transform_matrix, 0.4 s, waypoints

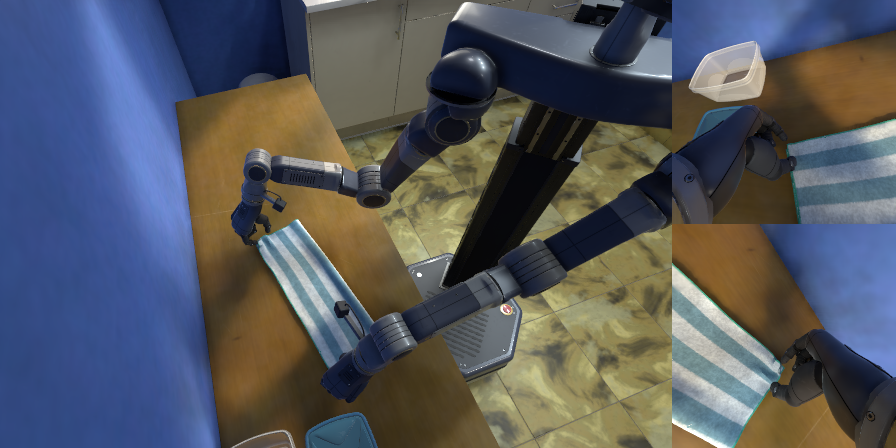R 306 -616 44, -23 9 -97, 90 -37 -25, 20, tips 15 22 124, 15 72 125, 6 43 73, -10 40 66, -22 40 58. L 541 -255 45, -24 -18 -95, -92 35 17, 16, tips 15 -25 124, 15 -69 125, 6 -44 73, -10 -40 66, -22 -40 59. Camera 721 -145 906, -51 -28 -81, -44 90 -3
right matrix: 0.379 0.895 -0.234 0.306 0.925 -0.368 0.094 -0.616 -0.002 -0.252 -0.968 0.044; gripper: 0.020; thumb: 0.015 0.022 0.124; index: 0.015 0.072 0.125; middle: 0.006 0.043 0.073; ring: -0.010 0.040 0.066; little: -0.022 0.040 0.058
left matrix: -0.306 -0.921 -0.242 0.541 -0.919 0.352 -0.177 -0.255 0.248 0.169 -0.954 0.045; gripper: 0.016; thumb: 0.015 -0.025 0.124; index: 0.015 -0.069 0.125; middle: 0.006 -0.044 0.073; ring: -0.010 -0.040 0.066; little: -0.022 -0.040 0.059

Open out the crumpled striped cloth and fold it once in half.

right matrix: 0.379 0.919 -0.104 0.281 0.925 -0.376 0.048 -0.602 0.006 -0.114 -0.993 0.110; gripper: 0.021; thumb: 0.015 0.021 0.124; index: 0.016 0.072 0.125; middle: 0.006 0.043 0.074; little: -0.021 0.039 0.060
left matrix: -0.443 -0.889 -0.118 0.505 -0.889 0.452 -0.070 -0.233 0.116 0.073 -0.991 0.111; gripper: 0.017; middle: 0.007 -0.044 0.073; ring: -0.010 -0.040 0.065; little: -0.021 -0.039 0.060
